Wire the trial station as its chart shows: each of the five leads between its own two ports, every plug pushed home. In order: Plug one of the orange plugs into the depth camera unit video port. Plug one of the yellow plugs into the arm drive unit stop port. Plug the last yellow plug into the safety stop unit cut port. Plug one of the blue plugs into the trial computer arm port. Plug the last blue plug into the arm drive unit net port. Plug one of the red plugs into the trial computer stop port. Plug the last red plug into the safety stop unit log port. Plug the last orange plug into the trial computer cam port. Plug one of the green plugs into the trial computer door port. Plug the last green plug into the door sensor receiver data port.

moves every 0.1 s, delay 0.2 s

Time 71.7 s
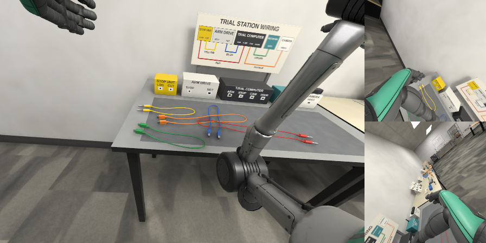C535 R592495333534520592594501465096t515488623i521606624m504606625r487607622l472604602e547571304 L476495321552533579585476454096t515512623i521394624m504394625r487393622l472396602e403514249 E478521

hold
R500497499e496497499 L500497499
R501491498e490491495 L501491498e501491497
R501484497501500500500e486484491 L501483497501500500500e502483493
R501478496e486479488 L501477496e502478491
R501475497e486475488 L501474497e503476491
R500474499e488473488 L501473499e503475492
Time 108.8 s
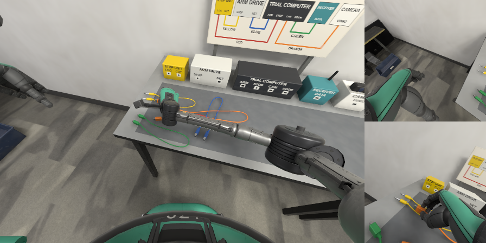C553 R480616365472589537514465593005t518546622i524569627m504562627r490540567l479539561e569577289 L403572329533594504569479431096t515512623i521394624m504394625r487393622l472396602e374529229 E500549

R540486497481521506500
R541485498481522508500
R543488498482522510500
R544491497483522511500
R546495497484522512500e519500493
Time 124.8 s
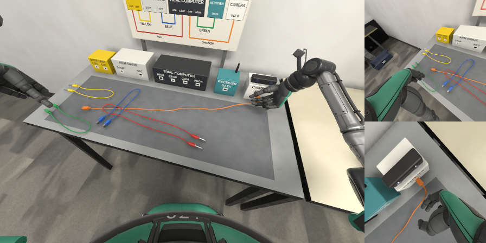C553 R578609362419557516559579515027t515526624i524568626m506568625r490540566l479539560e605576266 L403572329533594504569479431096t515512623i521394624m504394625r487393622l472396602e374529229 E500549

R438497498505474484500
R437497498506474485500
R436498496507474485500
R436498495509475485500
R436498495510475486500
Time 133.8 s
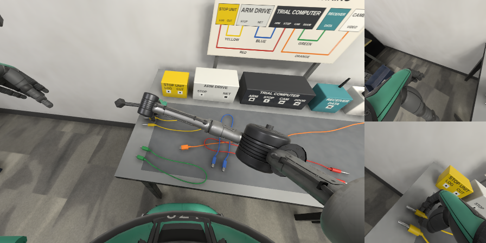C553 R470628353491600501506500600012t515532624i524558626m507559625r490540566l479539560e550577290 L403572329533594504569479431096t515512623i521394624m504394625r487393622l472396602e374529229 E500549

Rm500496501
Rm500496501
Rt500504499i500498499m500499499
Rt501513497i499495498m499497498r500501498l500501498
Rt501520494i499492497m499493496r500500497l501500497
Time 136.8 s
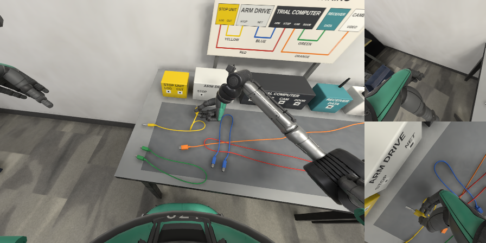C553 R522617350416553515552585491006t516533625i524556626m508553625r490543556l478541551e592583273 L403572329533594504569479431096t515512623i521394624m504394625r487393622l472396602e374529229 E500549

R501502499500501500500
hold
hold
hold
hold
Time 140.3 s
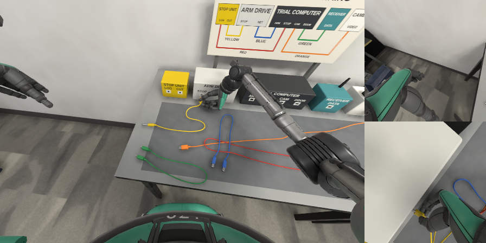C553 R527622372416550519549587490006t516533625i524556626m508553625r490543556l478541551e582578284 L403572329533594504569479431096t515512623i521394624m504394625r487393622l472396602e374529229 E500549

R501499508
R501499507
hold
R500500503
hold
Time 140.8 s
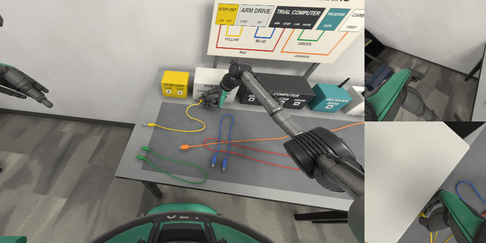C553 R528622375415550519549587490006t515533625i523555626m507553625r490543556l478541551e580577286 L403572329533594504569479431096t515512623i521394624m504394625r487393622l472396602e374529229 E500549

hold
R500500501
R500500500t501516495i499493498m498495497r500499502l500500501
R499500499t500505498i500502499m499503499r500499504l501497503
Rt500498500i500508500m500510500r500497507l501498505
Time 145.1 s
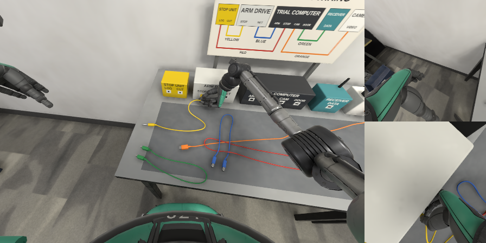C553 R527622375415550518549587489000t513537624i529555626m506548625r490542556l478542551e579576287 L403572329533594504569479431096t515512623i521394624m504394625r487393622l472396602e374529229 E500549

R501499511
R501499511
R501498509
hold
hold
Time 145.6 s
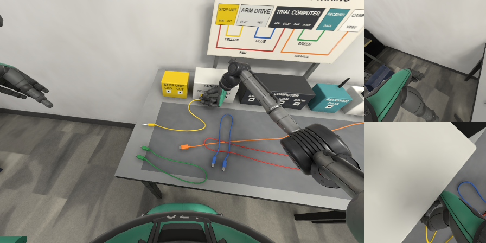C553 R527622376415550518549586489000t513537624i530555626m506548625r490543556l478542551e578576288 L403572329533594504569479431096t515512623i521394624m504394625r487393622l472396602e374529230 E500549

R501498504
R500498499
R500499498
R499499497
hold
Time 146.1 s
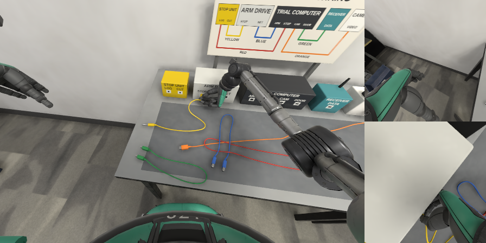C553 R527622375416550519549587489000t514537624i530555626m507548625r490543556l478542551e579576286 L403572329533594504569479431096t515512623i521394624m504394625r487393622l472396602e374529229 E500549

hold
R500499499500500500500
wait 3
Rt505536483m497483490
Rt504529487i491485493m498488492r500499501l500499501
Rt502512496i493497498m499502498r500498504l501498504
Rt501495500i494506499m500512500r500498508l501499505
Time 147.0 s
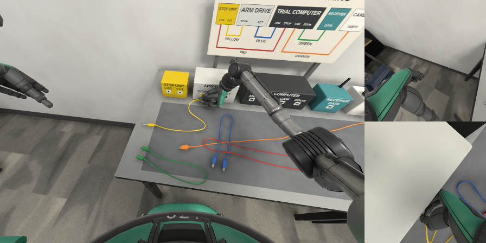C553 R527622375416550520549587489000t514537624i530556626m507548625r490543556l478542551e580577286 L403572329533594504569479431096t515512623i521394624m504394625r487393622l472396602e374529229 E500549

Rt501492500i496508500m500513500r500499505l501498507
Rt500490501i498506499m500514501
Rt500493500m500507500r500500502
Rt500498500i500500499m500502500
Ri500499500m500499500r500500502l500500501
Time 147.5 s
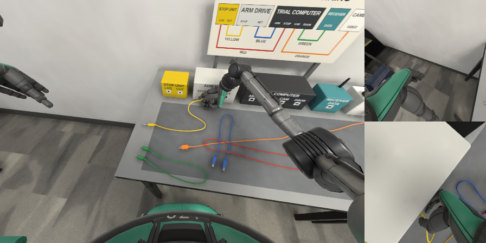C553 R527622375416550520549587489019t515530624i524564625m506564625r490541563l479539559e580577286 L403572329533594504569479431096t515512623i521394624m504394625r487393622l472396602e374529229 E500549

Rt500501500r500500502
hold
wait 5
R505496497t500496500i500504500m500504500
R510492493501499500500
R515487486
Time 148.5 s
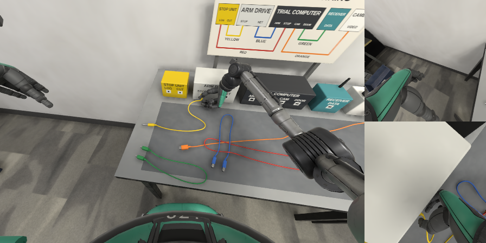C553 R527622375416550520549587490020t515529624i524564625m506564625r490541566l479539560e580577286 L403572329533594504569479431096t515512623i521394624m504394625r487393622l472396602e374529229 E500549

R515483481500497499500
R504479479499489493500
R489479480499480488500
R477482486500474485500
R470486491501472484500
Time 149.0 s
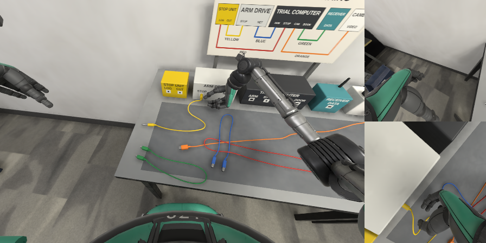C553 R532613366418556511556583496027t515526624i524568625m506568625r490541566l479539560e587577282 L402572329533594504569479431096t515512623i521394624m504394625r487393622l472396602e374529229 E500549

R467489492503472484500
R466491492506473484500
R466494491508473485500
R465496490509473486500
R464497489510473487500
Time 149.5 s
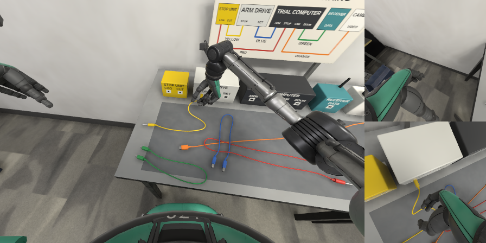C553 R517608359441578479571562533027t515526624i524568625m506568625r490541566l479539560e578570292 L403572329533594504569479431096t515512623i521394624m504394625r487393622l472396602e374529229 E500549

R464498489511473488500e484491508
R464498488512473490500
R464499487514473491500
R465500487515473493500
R464502487515473495500
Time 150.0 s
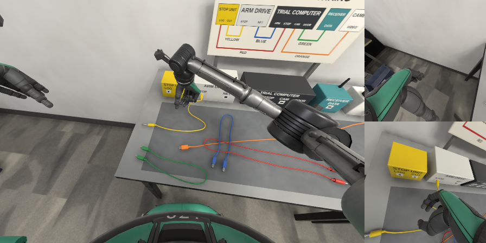C553 R499608353474593475553536577027t515526624i524568625m506568625r490541566l479539560e569565297 L403572329533594504569479431096t515512623i521394624m504394625r487393622l472396602e374529229 E500549

R463511486515474496500
R462519485514477497500e490505499
R466523487511482499500e490506498
R473523490508486500500
R483517493505491501500
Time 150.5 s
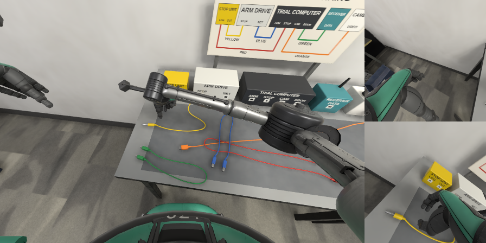C553 R479613346491599493513508599027t515526624i524568625m506568625r490541566l479539560e563566297 L403572329533594504569479431096t515512623i521394624m504394625r487393622l472396602e374529229 E500549

R491510496503496501500
R496504499
hold
hold
R501500500
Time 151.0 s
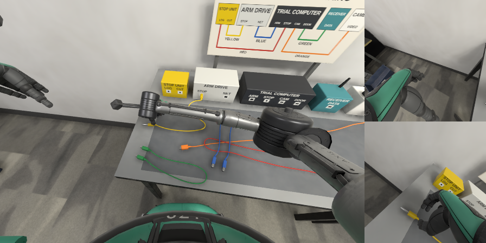C553 R472620344491600499502501600027t515526624i524568625m506568625r490541566l479539560e559569296 L403572329533594504569479431096t515512623i521394624m504394625r487393622l472396602e374529229 E500549

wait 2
R500500500500499500500
hold
R500499500500500500500
R500500499
R497506499500501500500
R495512498500502500500
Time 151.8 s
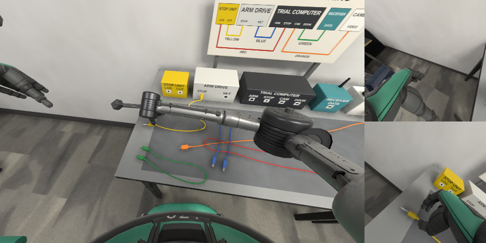C553 R472620344491600499501501600027t515526624i524568625m506568625r490541566l479539560e560569296 L403572329533594504569479431096t515512623i521394624m504394625r487393622l472396602e374529229 E500549

R494515498500503500500
R494515498
R496512498500501500500
R499508499
R500504500
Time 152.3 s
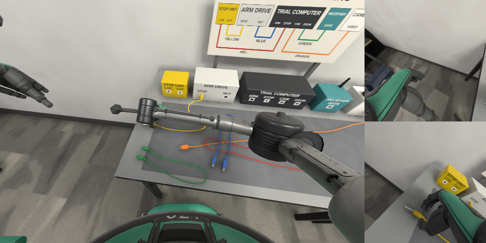C553 R470626343491600499504501600027t515526624i524568625m506568625r490541566l479539560e556571294 L403572329533594504569479431096t515512623i521394624m504394625r487393622l472396602e374529229 E500549

hold
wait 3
R500502500t500505500i500495500m500496500
R500503500
Ri500495500m500496500
Rt500504500i500495500m500496501
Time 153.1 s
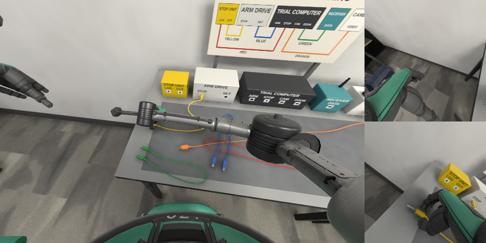C553 R470628343491600499505501600026t515526624i524567625m506567625r490541566l479539560e555572294 L403572329533594504569479431096t515512623i521394624m504394625r487393622l472396602e374529229 E500549

Ri500495500
Rt500504500i500495500m500496501
Rt500504500i500495500m500495500
Rt500499500i500499500m500495500
Rm500495500
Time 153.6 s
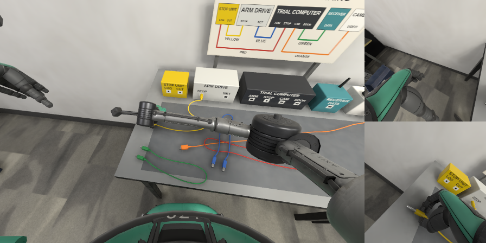C553 R469628344491600500505500600013t515532624i524559626m506563625r490541566l479539560e555572294 L403572329533594504569479431096t515512623i521394624m504394625r487393622l472396602e374529229 E500549

Rm500495500
hold
Rm500496501
Rt500502500i500498500m500500501
Rt501510498i499495499m500498499r500500499l500500499
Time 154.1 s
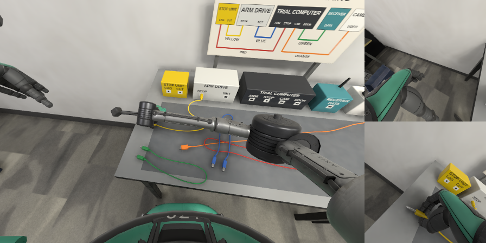C553 R469628344491600500505501600011t515531624i524558626m506556625r490541566l479539560e555572294 L403572329533594504569479431096t515512623i521394624m504394625r487393622l472396602e374529229 E500549

Rt501517495i498492497m499495497r500500497l501500497
Rt502521493i498490496m499492496
R501501499t502519493m499492496r500500497l501501497
R501494499t502520493i498489496m500491496r500500497l501500497
R501484500499502500500l500500498e501493504
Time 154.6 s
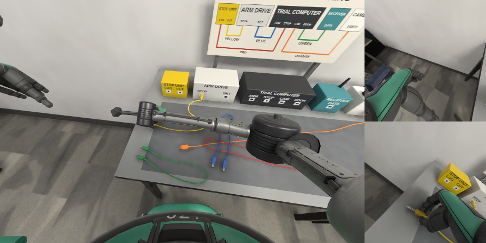C553 R469628343491600500505501600007t515534624i524557626m506555625r490541563l479539557e555572294 L403572329533594504569479431096t515512623i521394624m504394625r487393622l472396602e374529229 E500549

R503473502495508500500r500500497l500500498e497489506
R507468504491515500500e492488506
R510470506488521501500r500501497l500501498e489489505
R512475507485525502500e487491504
R513479507484526504500e488493503
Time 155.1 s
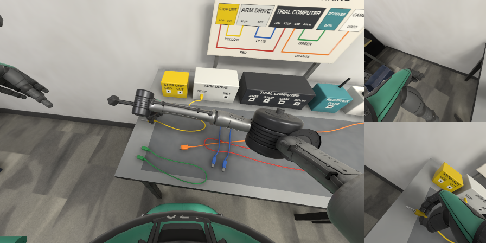C553 R471619344490599494516508598007t515534624i524557626m507555625r490540559l479540554e554569296 L403572329533594504569479431096t515512623i521394624m504394625r487393622l472396602e374529229 E500549

R514483507484527506500r499501498l500501498e492494502
R515489507485527507500e498493503
R516495507486526508500e506489506
R517498507487526510500e515487508
R517499507488526511500e519493505
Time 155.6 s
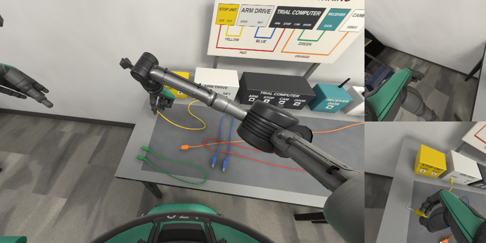C553 R478609347473593474557537574007t515534624i524557626m507555625r490542556l478541551e550565297 L403572329533594504569479431096t515512623i521394624m504394625r487393622l472396602e374529229 E500549

R517500507490526512500e522499502
R517501506491526513500e525504498
R517501505493526515500e528511493
R517504504494526516500e529518488
R518510504496526516500e528524483
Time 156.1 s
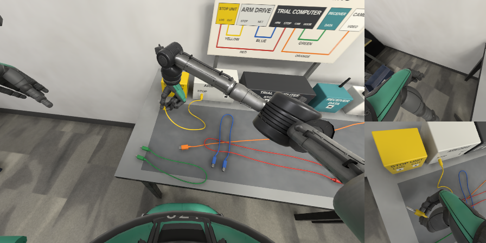C553 R485608350442578477572563530007t515534624i524557626m507555625r490542556l478541551e560562299 L403572329533594504569479431096t515512623i521394624m504394625r487393622l472396602e374529229 E500549

R519516504497525516500e526529477
R518523504499522514500
R516527504500518511500
R511522503501512507500
R506513502501506504500
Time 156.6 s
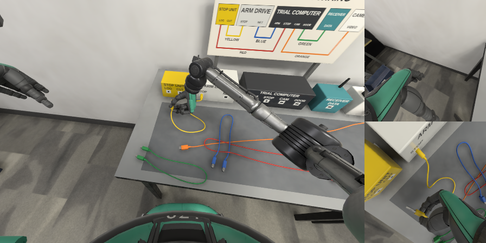C553 R494614354418556506556583494007t515534624i524557626m507555625r490542556l478541551e575575289 L403572329533594504569479431096t515512623i521394624m504394625r487393622l472396602e374529229 E500549

R502505501500503502500
R501502500
R500500499500500500500
R500500500
hold
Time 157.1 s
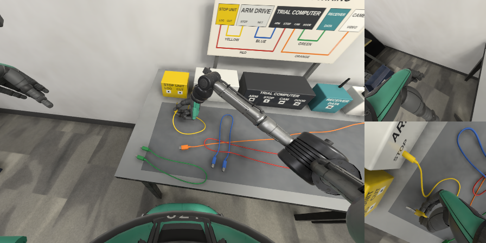C553 R497620356415550516548587488007t515534624i524557626m507555625r490542556l478541551e578580284 L403572329533594504569479431096t515512623i521394624m504394625r487393622l472396602e374529229 E500549

hold
hold
R501500505
R502500511500501500500
R502501516
R502501519499502500500
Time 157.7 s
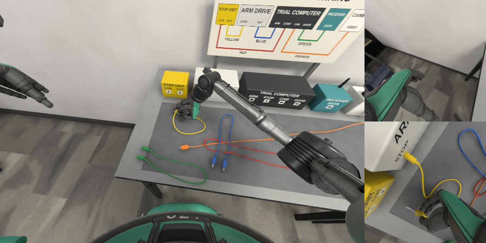C553 R497620357415550517548587488007t515534624i524557626m507555625r490542556l478541551e578580285 L403572329533594504569479431096t515512623i521394624m504394625r487393622l472396602e374529229 E500549

R503501521
R503501521500502500500
R502501519500502500500
R502501515
R501500510500501499500
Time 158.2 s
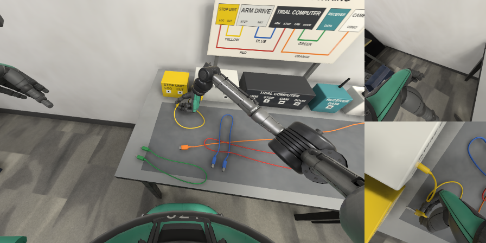C553 R499621368415550518548587486007t515534624i524557626m507555625r490542556l478541551e572576289 L403572329533594504569479431096t515512623i521394624m504394625r487393622l472396602e374529229 E500549

R502500506
R501499506500501500500
R501500507
R501500506
R501500505
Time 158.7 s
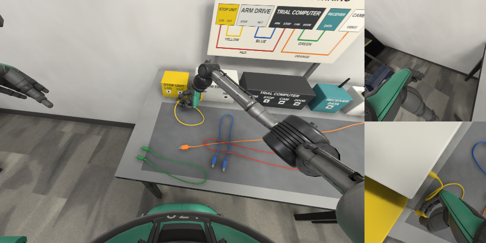C553 R499621373416550519548586485007t515534624i524557626m507555625r490542556l478541551e568574292 L403572329533594504569479431096t515512623i521394624m504394625r487393622l472396602e374529229 E500549

R501499504
R501499503
hold
R500500501
hold
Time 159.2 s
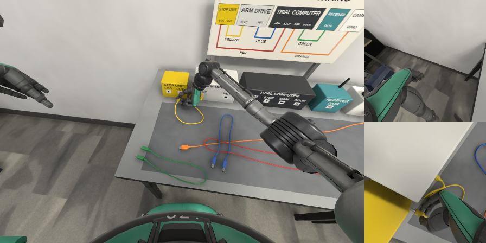C553 R500621375416550520548586485007t515534624i524556626m507555625r490542556l478541551e566572293 L403572329533594504569479431096t515512623i521394624m504394625r487393622l472396602e374529229 E500549

hold
R501499503
R501499507
R501500509
R501500508
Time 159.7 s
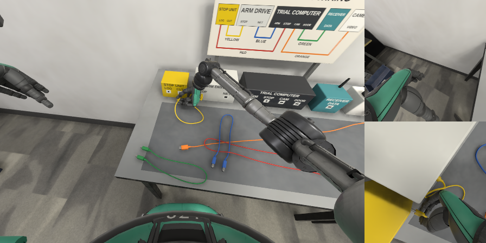C553 R500621376416550520548586485007t515534624i524556626m507555625r490542556l478541551e565572294 L403572329533594504569479431096t515512623i521394624m504394625r487393622l472396602e374529229 E500549

R502499507
R502499506
hold
hold
R500499500r500501500
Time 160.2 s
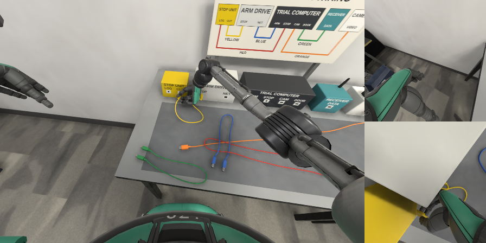C553 R500622379416550519548586484006t514534624i524556625m507555625r490542556l478541551e562569296 L403572329533594504569479431096t515512623i521394624m504394625r487393622l472396602e374529229 E500549

R500499498t503514495i498493497m499495497r500500501l500500501
R500500498t501504498i499501499m500503499r500499504l501499505
R500500498t500497500i500506500m500508500r500498508
R499500495t500495501i500507500m500509501r500499505l501498507
R498501493t500495501i500506500
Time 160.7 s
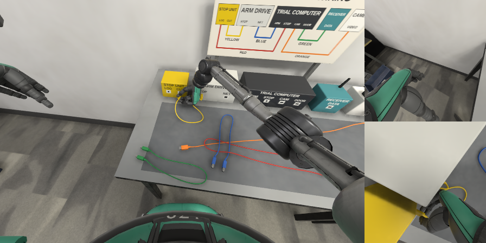C553 R500621378416550520548586485009t515534624i524558625m506557624r490541559l478540554e563570295 L403572329533594504569479431096t515512623i521394624m504394625r487393622l472396602e374529229 E500549

R498501493i500504500m500502500r500500502
R499500495t500499500
Ri500499500r500500502
Rt500501500r500500502
hold
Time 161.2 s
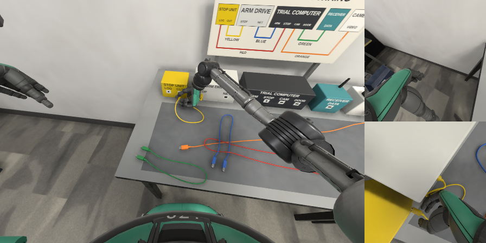C553 R499622376416550520548586485021t515529625i524565625m506564625r490540564l479539559e565572294 L403572329533594504569479431096t515512623i521394624m504394625r487393622l472396602e374529229 E500549

hold
Rt500506500i500495500m500496500
hold
Rt500506500i500495500m500496500
Rt500505500i500495500m500496500
Rt500505500i500495500m500496500
Rt500501500i500499500m500496501
